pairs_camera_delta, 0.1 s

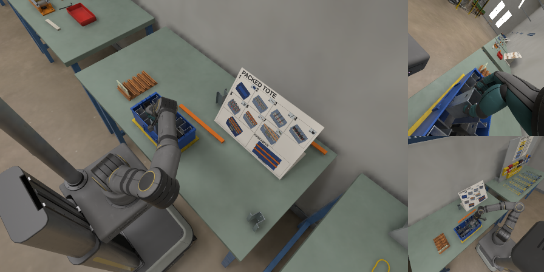R -208 -63 1056, 1 50 87, -67 -64 37, 29, tips 13 18 105, 18 58 106, 3 59 106. Base. Camera 1031, 0 -52 -85

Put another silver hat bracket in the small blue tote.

position x=-1 y=+4 z=+7 grip=-15 thumb thumb_x=+2 thumb_y=+20 thumb_z=-5 index index_x=-1 index_y=-13 index_z=-4 middle middle_x=+0 middle_y=-7 middle_z=-3 | base forward=+0 left=+0 turn_left=+0.0
